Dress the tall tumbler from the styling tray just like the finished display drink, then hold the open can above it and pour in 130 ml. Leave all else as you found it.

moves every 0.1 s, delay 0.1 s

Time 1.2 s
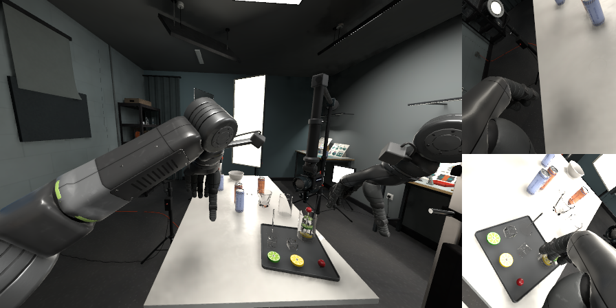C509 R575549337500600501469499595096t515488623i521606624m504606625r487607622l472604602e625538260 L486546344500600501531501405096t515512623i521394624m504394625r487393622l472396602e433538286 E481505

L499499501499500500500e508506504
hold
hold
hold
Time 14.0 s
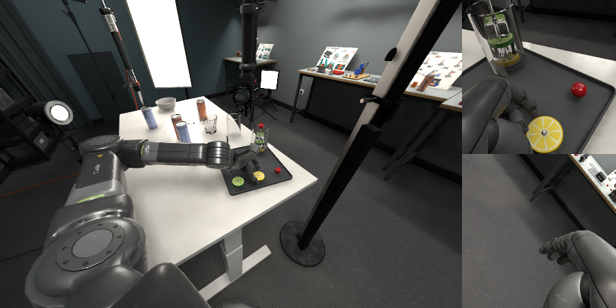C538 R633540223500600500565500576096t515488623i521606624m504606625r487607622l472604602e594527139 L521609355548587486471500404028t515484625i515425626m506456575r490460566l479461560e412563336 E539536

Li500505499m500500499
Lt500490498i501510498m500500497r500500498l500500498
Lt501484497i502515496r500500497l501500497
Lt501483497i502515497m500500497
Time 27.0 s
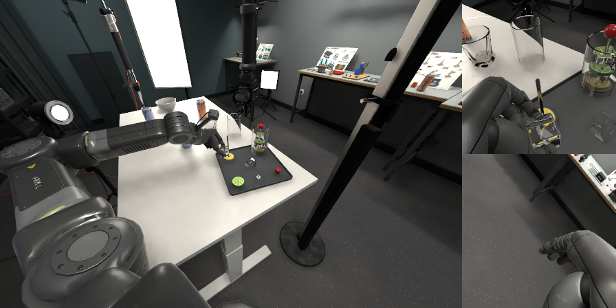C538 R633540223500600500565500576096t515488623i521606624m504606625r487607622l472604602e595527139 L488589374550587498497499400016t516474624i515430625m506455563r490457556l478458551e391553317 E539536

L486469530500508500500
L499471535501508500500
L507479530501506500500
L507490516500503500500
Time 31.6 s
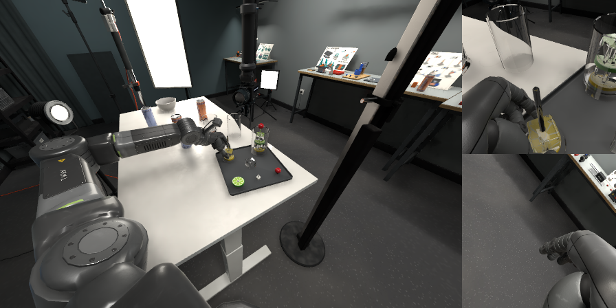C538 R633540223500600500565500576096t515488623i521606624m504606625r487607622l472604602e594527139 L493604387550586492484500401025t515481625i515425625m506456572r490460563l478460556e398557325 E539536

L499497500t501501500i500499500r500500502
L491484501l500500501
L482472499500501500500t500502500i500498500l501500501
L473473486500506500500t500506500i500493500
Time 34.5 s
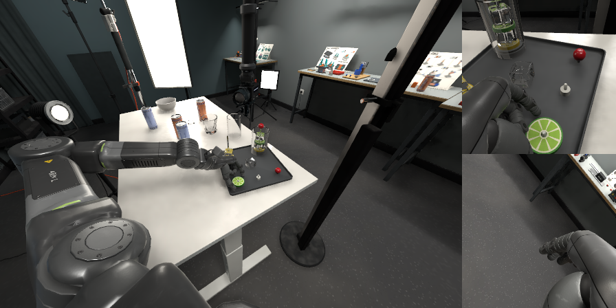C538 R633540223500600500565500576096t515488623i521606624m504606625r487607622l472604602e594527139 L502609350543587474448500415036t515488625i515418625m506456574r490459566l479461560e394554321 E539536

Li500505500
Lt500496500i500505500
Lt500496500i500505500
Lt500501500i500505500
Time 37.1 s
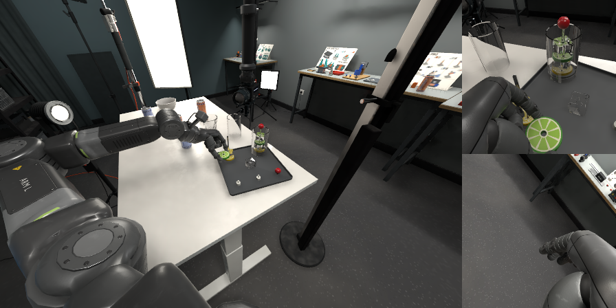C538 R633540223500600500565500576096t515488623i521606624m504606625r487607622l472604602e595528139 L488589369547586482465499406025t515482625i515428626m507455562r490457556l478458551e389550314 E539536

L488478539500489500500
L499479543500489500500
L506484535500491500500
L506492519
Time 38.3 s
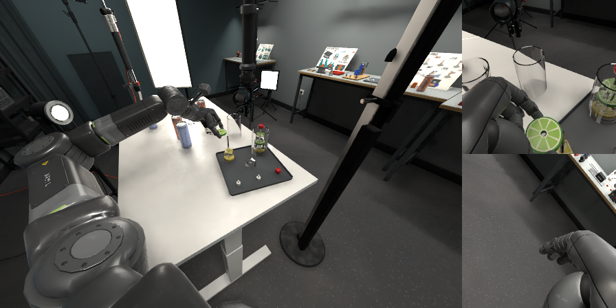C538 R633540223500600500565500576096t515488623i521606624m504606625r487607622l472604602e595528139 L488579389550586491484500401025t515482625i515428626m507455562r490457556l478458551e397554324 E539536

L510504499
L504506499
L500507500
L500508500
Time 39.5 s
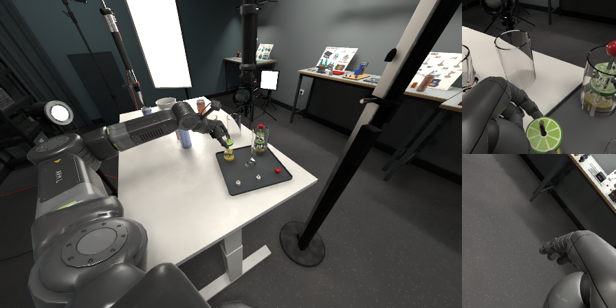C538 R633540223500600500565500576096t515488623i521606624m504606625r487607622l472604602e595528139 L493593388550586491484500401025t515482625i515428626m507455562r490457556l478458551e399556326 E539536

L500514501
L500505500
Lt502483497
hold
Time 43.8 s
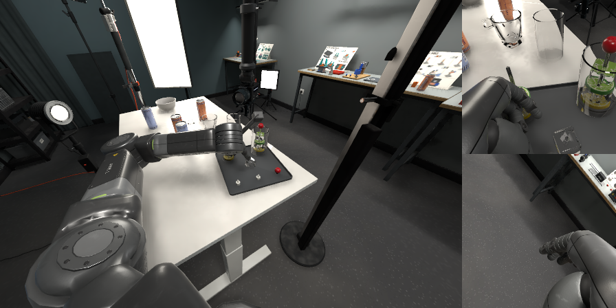C538 R633540223500600500565500576096t515488623i521606624m504606625r487607622l472604602e594527139 L509594369544587523547500412029t515483625i515423625m507456574r490460566l478461560e422566341 E539536

L515531509
L511521506
L507514504
L504507502
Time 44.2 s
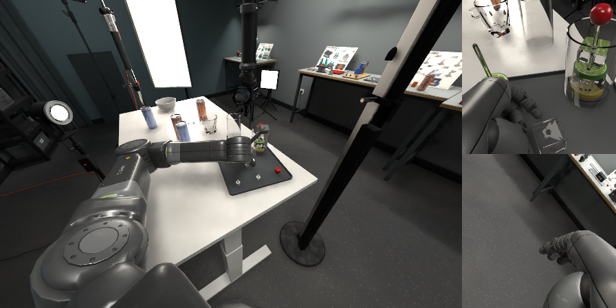C538 R633540223500600500565500576096t515488623i521606624m504606625r487607622l472604602e594527139 L515606373544587523547500412029t515483625i515423625m507456574r490460566l478461560e427572342 E539536

L501503501
hold
hold
Lt500495500i500505500
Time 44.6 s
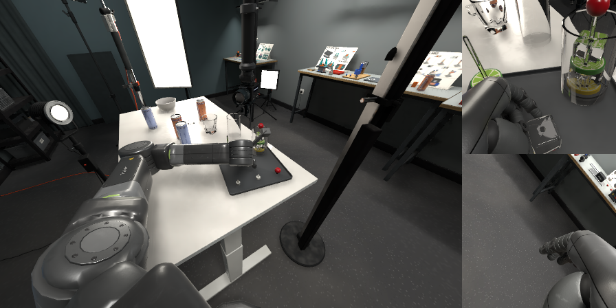C538 R633540223500600500565500576096t515488623i521606624m504606625r487607622l472604602e594527139 L516608373544587523547500412029t515483625i515423625m507456574r490460566l478461560e428573343 E539536

hold
Lt500495500i500505500
Lt500495500i500505500
Li500505500
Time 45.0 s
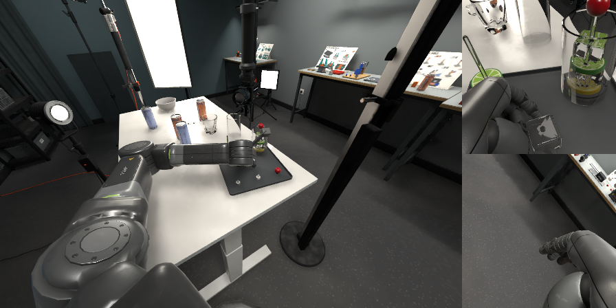C538 R633540223500600500565500576096t515488623i521606624m504606625r487607622l472604602e594527139 L516608373544587523547500412021t515478625i515428625m507456574r490460566l478461560e428573342 E539536

Lt500499500i500505500
Lt500492498i500508498r500500499l500500499
Lt501483496i502515496m500500497r500500497l501500497
Lt502476493i503521493
Lm500500497r500500497l501499497
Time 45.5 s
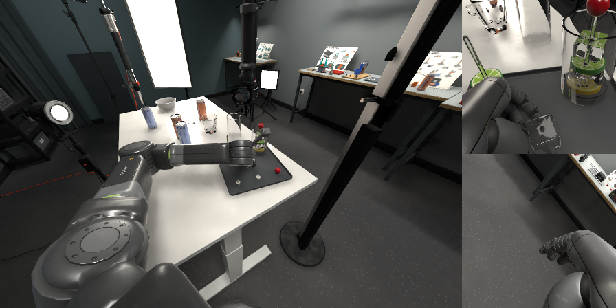C538 R633540223500600500565500576096t515488623i521606624m504606625r487607622l472604602e594527139 L516608373544587523547500412017t515476624i515431625m507456572r490460564l479461558e428573342 E539536

Lt502476493i503522493m500500497r500500497l501500498
Lm500500497r500500497l500500498
Lm500500497r500500497l500500498
hold
Lm500500497r500499497l500499498
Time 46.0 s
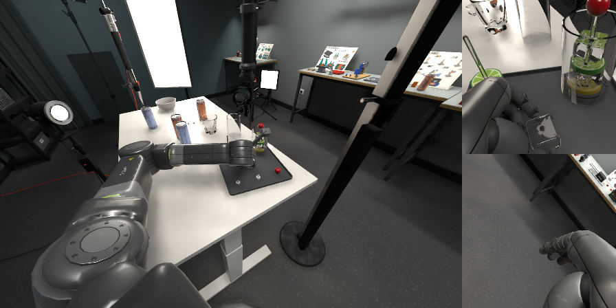C538 R633540223500600500565500576096t515488623i521606624m504606625r487607622l472604602e594527139 L516608373544587523547500412017t515475624i515431625m507456567r490460560l479460554e428573342 E539536

hold
L500495500m500500497l500499498
L499490500500501500500r499499498
L498480501
L496472501501503500500m500499499r499499499l500499499e494486500
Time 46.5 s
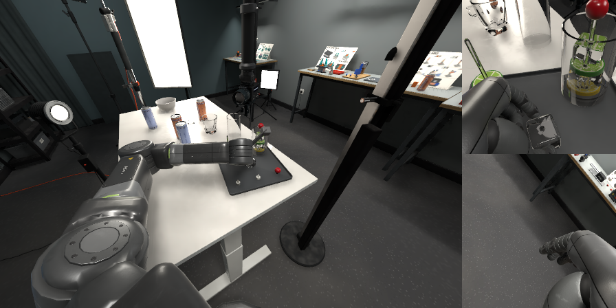C538 R633540223500600500565500576096t515488623i521606624m504606625r487607622l472604602e594527139 L516606373544587523546500411017t515475624i515431625m507456564r490459557l479459552e428572343 E539536

L489465501501508500500
L482462502500514500500
L477462503500517500500
L476462503500518500500
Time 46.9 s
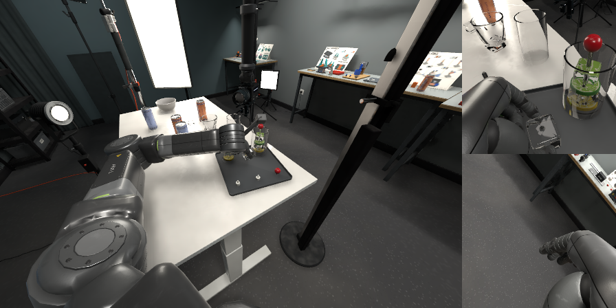C538 R633541223500600500565500576096t515488623i521606624m504606625r487607622l472604602e594528139 L512594374546587519537501407017t515475624i515431625m507455563r490458556l478458551e421566341 E539536

L476462503500519499500
L476463503499519500500
L476466505499518500500
L476471509500516500500
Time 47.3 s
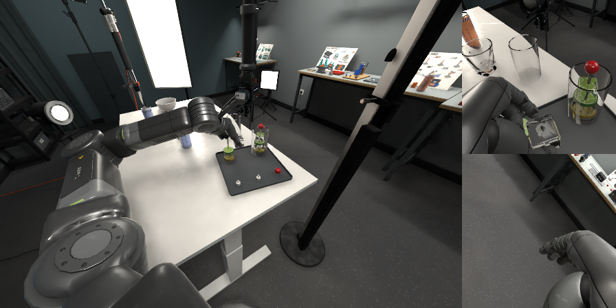C538 R633540223500600500565500576096t515488623i521606624m504606625r487607622l472604602e595528139 L503579374550587506512500401017t515475624i515431625m507455563r490458556l478458551e407558333 E539536

L473482517500514499500
L471494524500512500500
L467505532500510500500
L469510534500508500500
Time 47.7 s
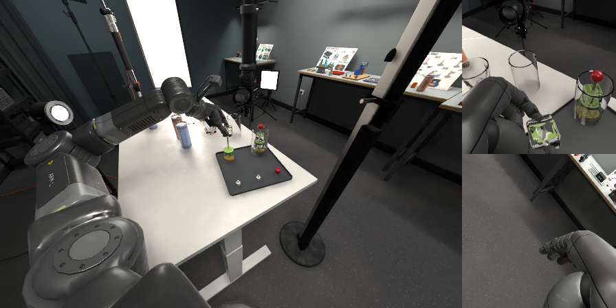C538 R633540223500600500565500576096t515488623i521606624m504606625r487607622l472604602e595528139 L492571380550587496491500400017t515475624i515431625m507455563r490458556l478458551e398554325 E539536

L479509524500505500500
L492503510501502500500
hold
hold
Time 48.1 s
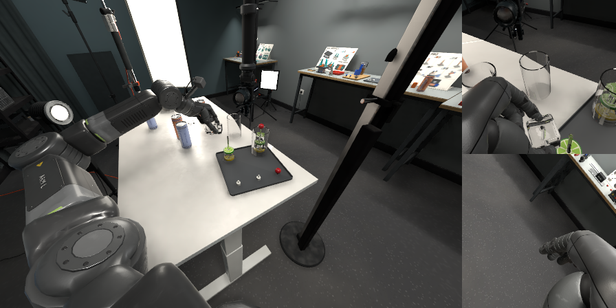C538 R633540223500600500565500576096t515488623i521606624m504606625r487607622l472604602e595528139 L483574389550586492483500401017t515475624i515431625m507455563r490458556l478458551e395553322 E539536

hold
hold
L514503498
L527506496
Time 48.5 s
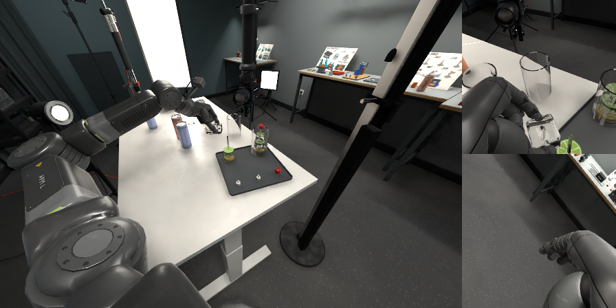C538 R633540223500600500565500576096t515488623i521606624m504606625r487607622l472604602e595528139 L483574389550586492484501401017t515475624i515431625m507455563r490458556l478458551e395553322 E539536

L529506496
L520504498
L510504499
L503506500
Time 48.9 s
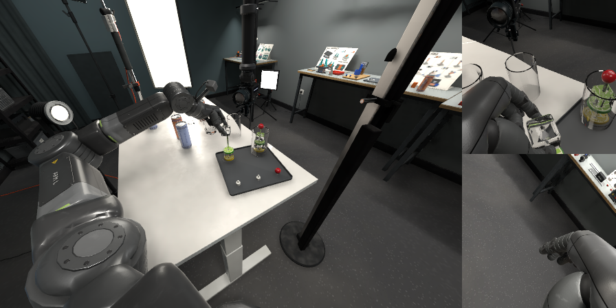C538 R633540223500600500565500576096t515488623i521606624m504606625r487607622l472604602e594528139 L492576388550586492484501401017t515475624i515431625m507455563r490458556l478458551e399555326 E539536

L500508500
L500508500
L501505500
hold
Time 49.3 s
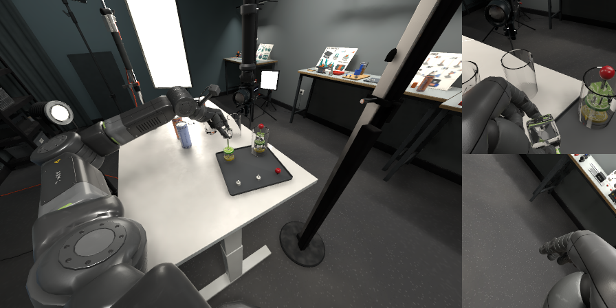C538 R633540223500600500565500576096t515488623i521606624m504606625r487607622l472604602e595528139 L494579388550586492484501401017t515475624i515431625m507455563r490458556l478458551e400556327 E539536

L500500500
L500500500
hold
L501506501
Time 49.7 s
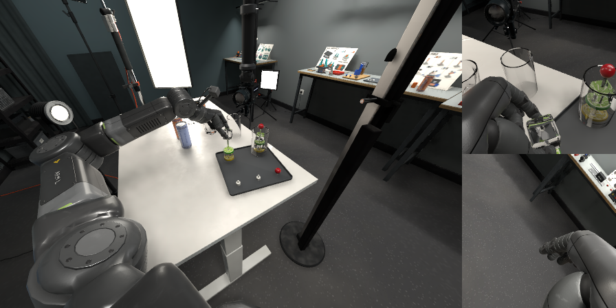C538 R633540223500600500565500576096t515488623i521606624m504606625r487607622l472604602e595528139 L493580388550586492484501401017t515475624i515431625m507455563r490458556l478458551e399556326 E539536

L500519501
L500530500
L500533500
L500528500
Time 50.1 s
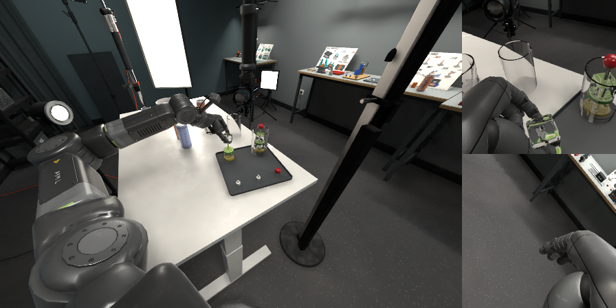C538 R633540223500600500565500576096t515488623i521606624m504606625r487607622l472604602e595528139 L493587388550587492484501401017t515475624i515431625m507455563r490458556l478458551e399556326 E539536

L500518501
L500509500
hold
L500500500
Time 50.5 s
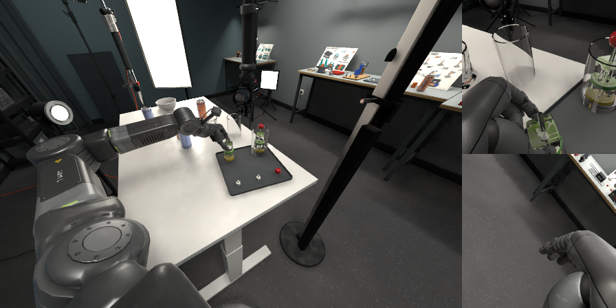C538 R633540223500600500565500576096t515488623i521606624m504606625r487607622l472604602e595528139 L493595388550586492484501401017t515475624i515431625m507455563r490458556l478458551e398556325 E539536

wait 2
Lt501488497i502512497
Lt501500500i500501500
Lt500501500i500499500
Lt500501500i500498500
Lt500501500i500498500
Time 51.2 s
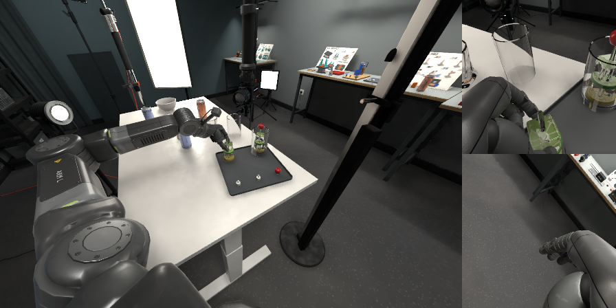C538 R633540223500600500565500576096t515488623i521606624m504606625r487607622l472604602e595528139 L493595388550586492484501401020t515477624i515430625m507455563r490458556l478458551e398556325 E539536

Lt500502500i500498500
Lt500503500i500497500
Li500498500m500501502r500501502l500501501
Lm500501506r500500504l501502503
Lr500501503l501502506
L496491501t500502500i500498500m500500506r500501506l500500504
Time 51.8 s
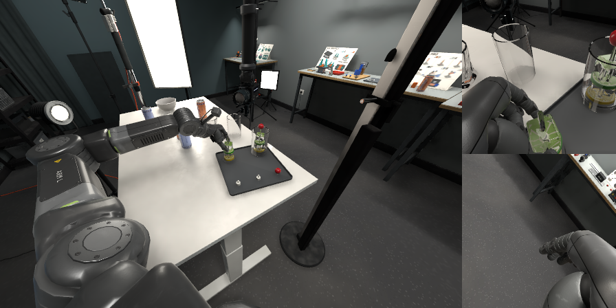C538 R633540223500600500565500576096t515488623i521606624m504606625r487607622l472604602e595528139 L493595388550586492484501401024t515481624i515426625m507456567r490459559l478460553e398556325 E539536

L486475503m499500506l500501502
L483470503r500500504l500500502
L490482501r500500502
Lm500500501r500500502
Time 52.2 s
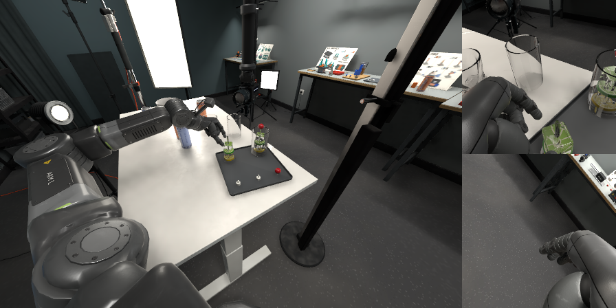C538 R633540223500600500565500576096t515488623i521606624m504606625r487607622l472604602e595528139 L488587389550586493484501401027t515482624i515424625m506456573r490460564l478460557e396554323 E539536

Ll501500501
L502500501
hold
Lt500503501i501496501m500500505
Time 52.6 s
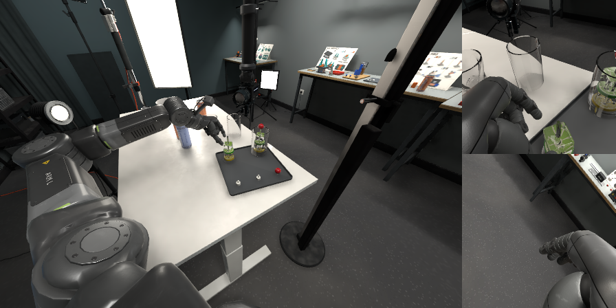C538 R633540223500600500565500576096t515488623i521606624m504606625r487607622l472604602e595528139 L488587388550586492484501401027t515482624i515424625m506456574r490460566l479460559e396554323 E539536

Lt500512501i501488501m499496521
Lt500522500i504480500m498475542l500500501
Lt500525498i507477498m499452543
Li504483498m500444527l500501501
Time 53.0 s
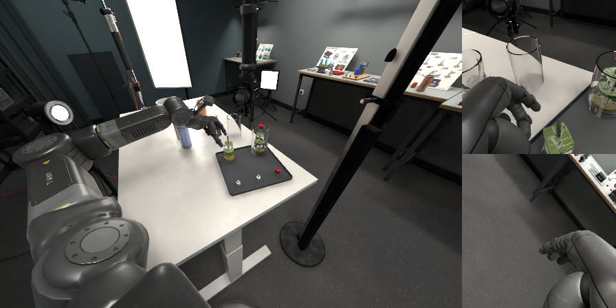C538 R633540223500600500565500576096t515488623i521606624m504606625r487607622l472604602e595528139 L488587389550586492484501401058t515499625i518407626m505444609r490460566l479460559e396554323 E539536

Lt500509498i505491498m502465508
Lm502482500
Li502499500
L502498500t500498501i500507501m500503500
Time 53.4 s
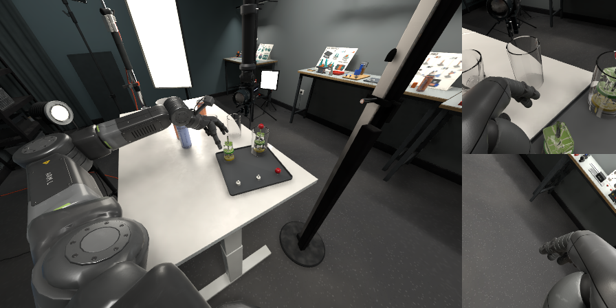C538 R633540223500600500565500576096t515488623i521606624m504606625r487607622l472604602e595528139 L488587389550586492484501401096t515512623i524394624m506396625r490460566l478461560e396554323 E539536

L509487496500500503500t500492501i500513501m500511500
L519477491501500507500t500488501i500514501m500512500
L533480484501500508500t500487501i500512500m500512500
L545491478501500509500i500512500m500512500e534510531
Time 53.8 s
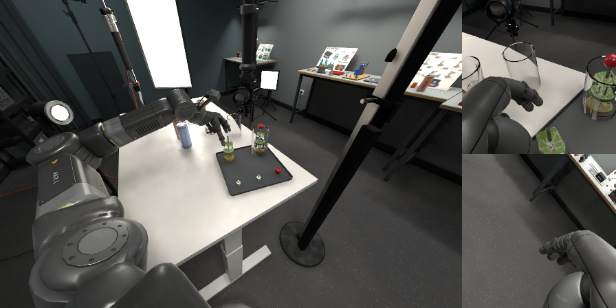C538 R633540223500600500565500576096t515488623i521606624m504606625r487607622l472604602e595528139 L493581386545589493484501401081t515504624i524408625m506407625r490460566l478461560e399555326 E539536

L551499475501500509500i500511500m500512500e542511533
L551499476501500508500t500497498i500512500m500512500e547508532
L549502475500499508500t500492499i500511500m500512500
L549503475501500508500t500490500i500505500m500505500
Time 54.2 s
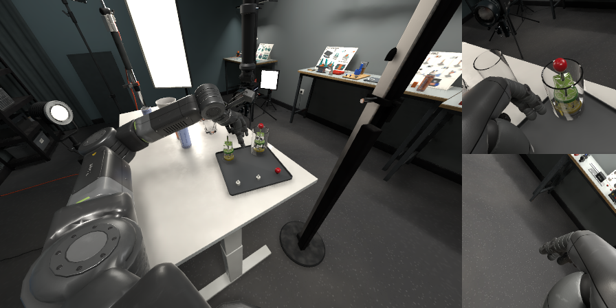C538 R633540223500600500565500576096t515488623i521606624m504606625r487607622l472604602e594527139 L512580376534594494484500401057t515495625i524423626m506422625r490460566l478461560e414560338 E539536

L547508475501500508500t500488500i500504500m500505500
L546514476501500508500t500488500
L544520478501500508500t500499500i500503500
L541523479501500508500t501493499i500506499m500506499r500500498l501499498e552505509
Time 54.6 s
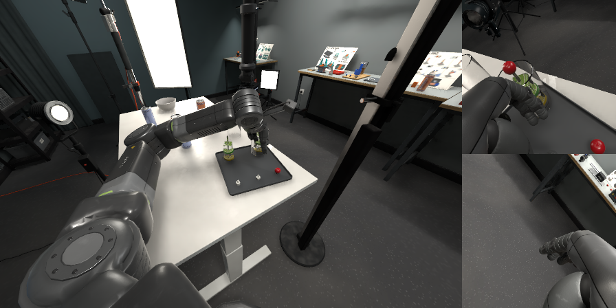C538 R633540223500600500565500576096t515488623i521606624m504606625r487607622l472604602e594527139 L530585365523597496485500401037t515481624i524429626m506429625r490460566l478461560e437562347 E539536

L526516486t500497500i500500499m500501500r501500500l501500500
L510506495501500502500t501492499i500502499m500503499r501500500l501500500
Lt500499500i500497500m500497500r500500501l500500501
Li500498501
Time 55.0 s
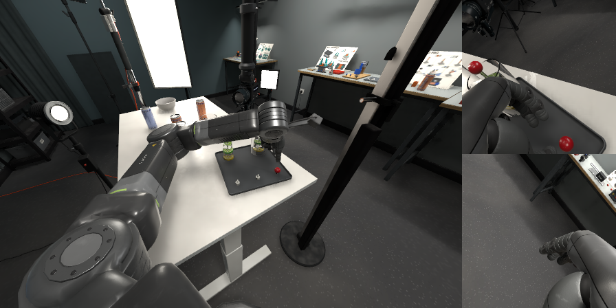C538 R633540223500600500565500576096t515488623i521606624m504606625r487607622l472604602e594527139 L539590361517599498485500401029t515476624i524432624m506432625r491460566l479461559e450564349 E539536

hold
hold
hold
L498500500
hold
